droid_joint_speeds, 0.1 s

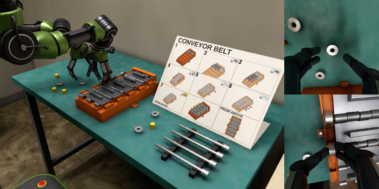R joints -3 -6 98 33 -90 94, 425 -160 922, -1 -12 -99, -1 -99 12, 10, tips 0 -13 145, 12 14 146, -12 15 146. L joints -35 -3 90 -15 -52 -155, 429 3 892, -6 1 -100, 96 -26 -6, 47, tips 0 33 146, 12 -31 146, -12 -32 147. Torso joints 812. Base. Camera -155 -908 1379, 65 58 -50, 66 -75 0

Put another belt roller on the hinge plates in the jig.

[0.00, -0.01, 0.07, 0.00, -0.05, 0.03, 0.89, 0.000, -0.015, 0.002, 0.000, 0.018, 0.001, 0.000, 0.015, 0.002, 0.00, 0.04, -0.24, -0.04, 0.20, 0.07, 0.62, 0.000, 0.000, 0.000, 0.000, 0.000, 0.000, 0.000, 0.000, 0.000, 0.000, 0.000, 0.000, 0.00]
